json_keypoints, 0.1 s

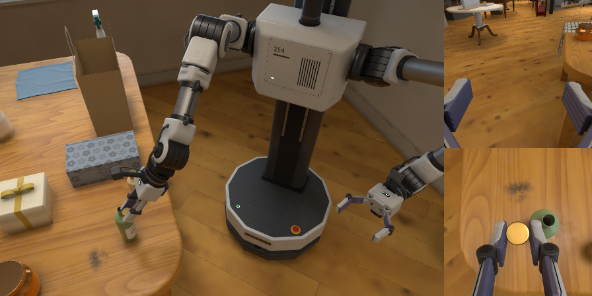R 768 -232 176, 46 -42 -78, -68 -73 -1, 24. L 567 308 214, 88 -46 -7, -47 -88 -7, 96. Camera 1113 210 919, -64 -31 -71, -44 90 1
{"right": {"points": [713.5, -181.1, 270.3, 783.4, -215.4, 176.3, 753.0, -247.7, 176.0]}, "left": {"points": [461.3, 363.3, 222.6, 540.1, 256.4, 210.5, 594.5, 358.6, 218.0]}}

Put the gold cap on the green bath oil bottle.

{"right": {"points": [684.6, -201.4, 283.6, 745.8, -243.6, 188.9, 732.4, -258.4, 188.9]}, "left": {"points": [460.9, 363.2, 222.9, 539.7, 256.4, 210.6, 594.0, 358.7, 218.3]}}
